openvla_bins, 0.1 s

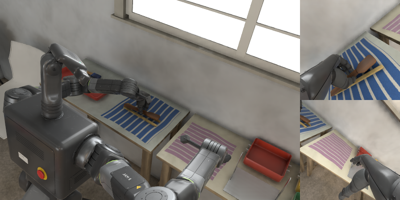R 220 249 1004, -7 77 64, 58 -49 65, 96, tips 15 -12 123, 21 106 124, 4 106 125, -13 107 122, -28 104 102. L -35 51 1396, -7 77 64, -59 48 -65, 11, tips 16 -31 124, 21 -58 125, 3 -56 126, -12 -55 122, -28 -53 110. Base. Camera 1757, 7 -77 -64

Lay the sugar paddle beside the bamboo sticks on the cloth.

128 128 128 128 128 128 255 128 128 128 128 128 128 128 128 128 128 128 128 128 128 128 128 129 129 128 130 130 0 128 128 128 128 128 128 128 128 128 128 128 128 128 128 128 128 128 128
